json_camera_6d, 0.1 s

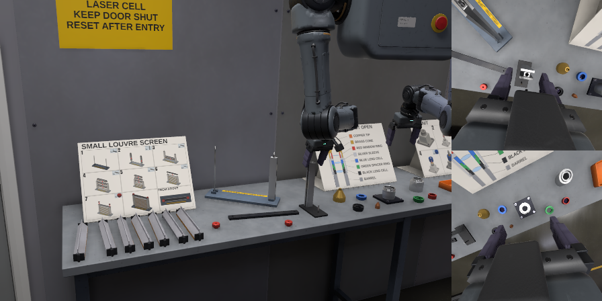R 716 -38 1637, -2 85 52, 99 -5 13, 94. L 343 46 1571, -16 80 57, 93 -8 37, 58. Base. Camera 643, 2 -97 -26
{"right": {"position": [0.716, -0.038, 1.637], "rotation": [-0.136, -0.519, 0.844, 0.991, -0.053, 0.126], "gripper": 0.094}, "left": {"position": [0.343, 0.046, 1.571], "rotation": [-0.343, -0.590, 0.731, 0.925, -0.079, 0.371], "gripper": 0.058}, "base": [0.000, 0.000, 0.000]}

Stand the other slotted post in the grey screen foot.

{"right": {"position": [0.716, -0.038, 1.637], "rotation": [-0.136, -0.519, 0.844, 0.991, -0.053, 0.126], "gripper": 0.094}, "left": {"position": [0.339, 0.068, 1.586], "rotation": [-0.343, -0.591, 0.730, 0.926, -0.081, 0.369], "gripper": 0.058}, "base": [0.000, 0.000, 0.000]}
